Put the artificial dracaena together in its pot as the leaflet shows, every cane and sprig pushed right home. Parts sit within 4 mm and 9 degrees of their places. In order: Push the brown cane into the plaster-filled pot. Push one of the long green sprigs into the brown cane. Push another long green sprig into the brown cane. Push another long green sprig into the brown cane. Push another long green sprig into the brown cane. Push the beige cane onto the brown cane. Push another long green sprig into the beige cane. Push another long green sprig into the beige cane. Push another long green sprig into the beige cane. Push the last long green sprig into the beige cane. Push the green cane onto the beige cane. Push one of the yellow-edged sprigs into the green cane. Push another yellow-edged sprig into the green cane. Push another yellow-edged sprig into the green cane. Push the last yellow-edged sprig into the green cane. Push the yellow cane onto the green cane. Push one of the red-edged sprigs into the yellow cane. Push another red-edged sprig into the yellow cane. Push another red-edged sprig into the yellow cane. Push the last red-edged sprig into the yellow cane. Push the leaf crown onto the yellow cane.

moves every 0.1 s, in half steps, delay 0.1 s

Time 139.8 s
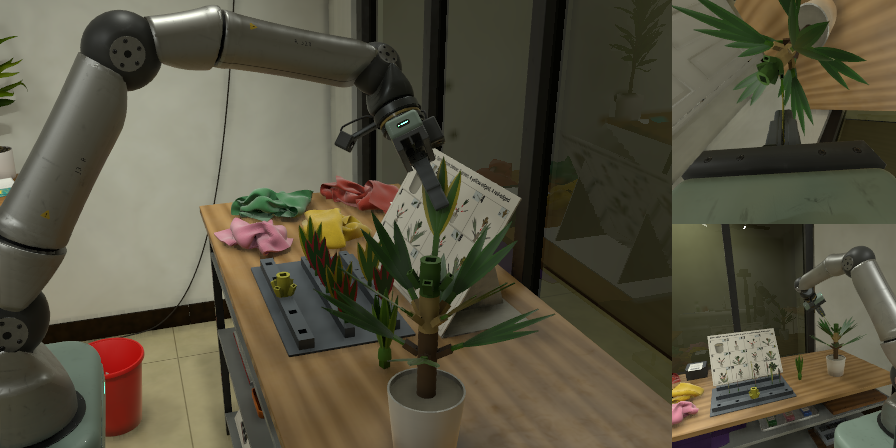C522 R536585483537574443521553582002e432529481

hold
R498502499
R497506496
R497508496
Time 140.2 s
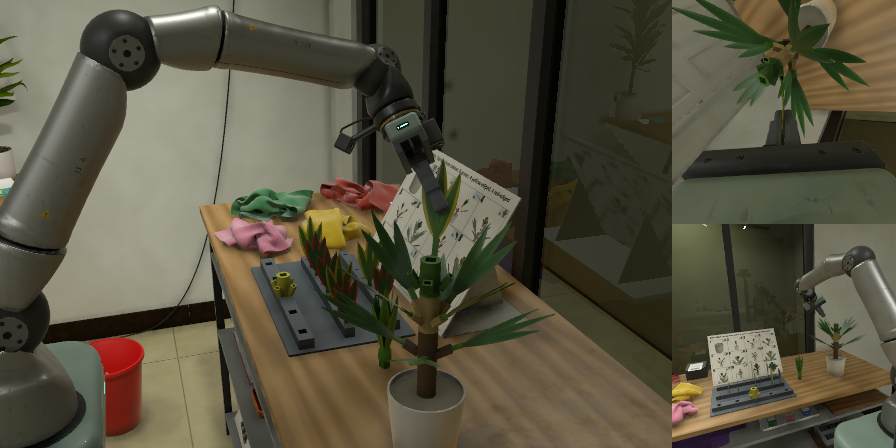C522 R536586483537574443521553582002e432529481

R498510495
R498508495
R498508495
R498508495
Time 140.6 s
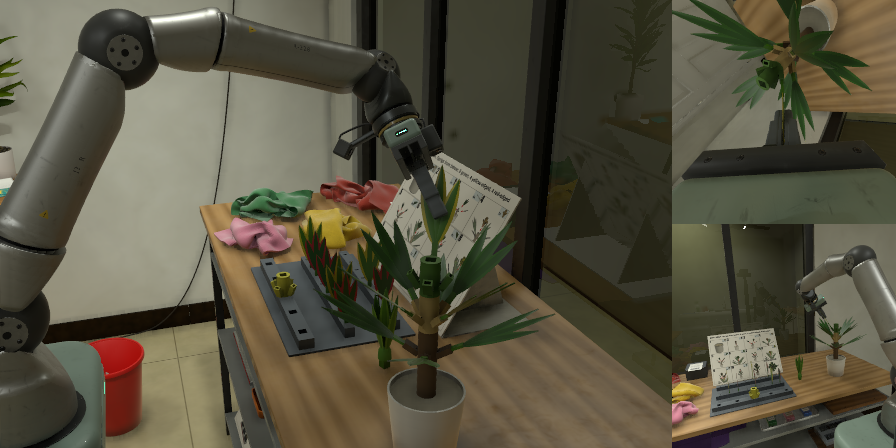C522 R536588482537574444521553582002e432529480

R498508495
R498508495
R500508496
R500510496
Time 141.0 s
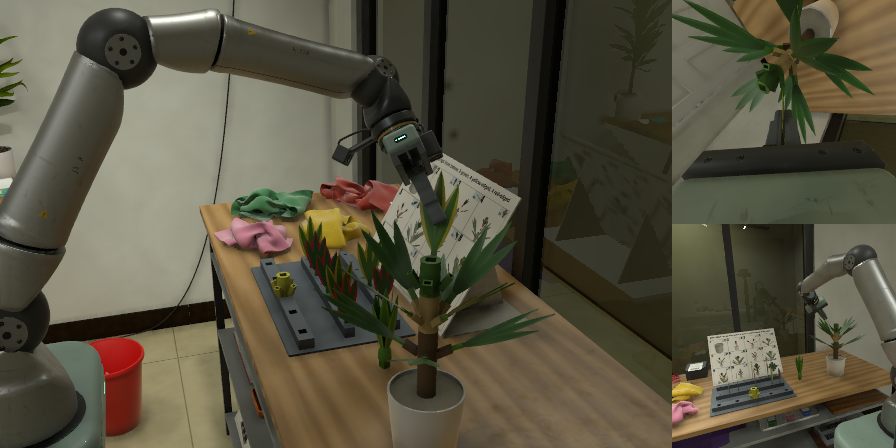C522 R535590480537574444521553582002e432528480

R498510495
R498506495
hold
hold
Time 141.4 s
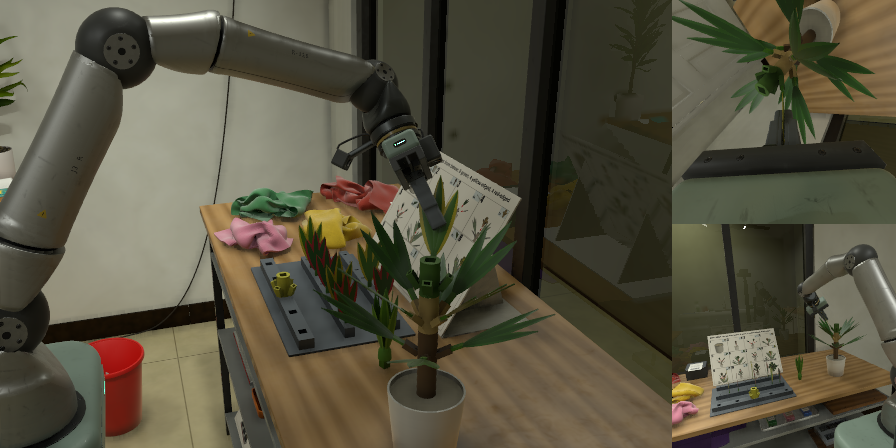C522 R535591479537573443521553582002e431528480

R502504501500500500524
R501502503
hold
hold
